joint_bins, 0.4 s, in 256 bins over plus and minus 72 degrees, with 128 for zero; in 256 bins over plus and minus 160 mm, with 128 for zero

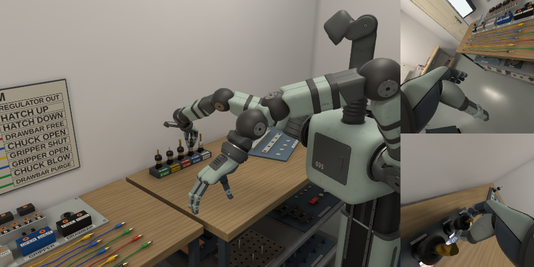R joints 116 41 -43 57 23 -53 71, 285 -741 951, -1 0 -100, -80 -60 1, 27, tips 12 19 104, 20 59 105, 6 58 105, -9 36 47. L joints 153 1 32 91 32 -25 0, 570 72 1155, 0 0 -100, -100 0 0, 81, tips 13 10 103, 18 -89 104, 3 -89 105, -11 -90 102. Torso joints 743. Base. Camera 872 690 1579, -38 -86 -35, -91 42 -3

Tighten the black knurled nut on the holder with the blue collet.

116 133 131 108 130 106 139 91 127 120 129 129 132 129 128 132 129 128 128 129 128 128 128 128 128 128 128 255 128 128 128 128 128 128 128 128 128 128 128 128 128 128 128 128
